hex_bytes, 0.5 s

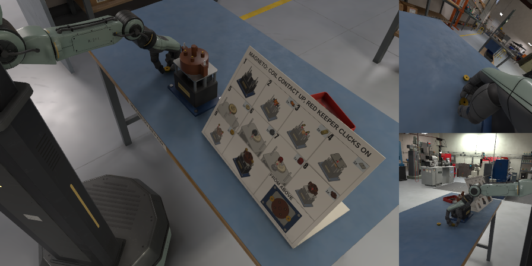R -134 716 910, 0 100 0, 77 0 64, 18, tips 20 38 148, 30 75 149, 8 75 149, -13 50 68. Base. Camera 738, -1 77 64, 100 2 0

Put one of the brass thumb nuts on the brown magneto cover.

8037FF705800800800F907FF80C8007FE7F47FC80080080080080E7FA800800800
